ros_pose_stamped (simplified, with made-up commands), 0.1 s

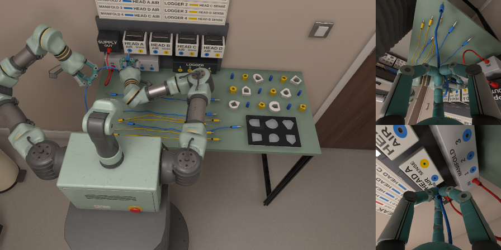R 607 60 1050, 96 23 -13, -27 84 -48, 8, tips 0 -11 146, 9 4 146, -13 8 146. L 434 178 1105, 0 -42 -91, 50 79 -36, 1, tips 0 11 133, 5 -4 133, -7 -4 132. Base. Camera -339 -192 2035, 53 -2 -85, 3 -100 5
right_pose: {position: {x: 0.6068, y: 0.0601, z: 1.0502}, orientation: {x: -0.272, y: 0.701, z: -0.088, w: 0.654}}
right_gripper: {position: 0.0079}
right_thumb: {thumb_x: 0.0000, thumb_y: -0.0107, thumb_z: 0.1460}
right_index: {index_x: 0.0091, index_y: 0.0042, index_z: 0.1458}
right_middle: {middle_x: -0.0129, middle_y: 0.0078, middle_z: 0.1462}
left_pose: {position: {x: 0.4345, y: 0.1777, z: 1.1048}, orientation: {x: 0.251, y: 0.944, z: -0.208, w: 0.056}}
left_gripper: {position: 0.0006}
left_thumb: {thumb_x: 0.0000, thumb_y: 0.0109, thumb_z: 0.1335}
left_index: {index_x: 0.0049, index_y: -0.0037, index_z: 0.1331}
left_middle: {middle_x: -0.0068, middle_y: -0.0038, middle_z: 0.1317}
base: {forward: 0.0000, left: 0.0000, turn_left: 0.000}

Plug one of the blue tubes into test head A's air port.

right_pose: {position: {x: 0.6158, y: 0.0586, z: 1.0476}, orientation: {x: -0.269, y: 0.708, z: -0.088, w: 0.647}}
right_gripper: {position: 0.0000}
right_thumb: {thumb_x: 0.0000, thumb_y: 0.0031, thumb_z: 0.1382}
right_index: {index_x: -0.0091, index_y: -0.0053, index_z: 0.1338}
right_middle: {middle_x: 0.0060, middle_y: -0.0034, middle_z: 0.1343}
left_pose: {position: {x: 0.4421, y: 0.1780, z: 1.1044}, orientation: {x: 0.251, y: 0.944, z: -0.208, w: 0.056}}
left_gripper: {position: 0.0000}
left_thumb: {thumb_x: 0.0000, thumb_y: 0.0069, thumb_z: 0.1304}
left_index: {index_x: 0.0000, index_y: 0.0000, index_z: 0.1293}
left_middle: {middle_x: -0.0033, middle_y: -0.0016, middle_z: 0.1299}
base: {forward: -0.0001, left: 0.0000, turn_left: 0.000}
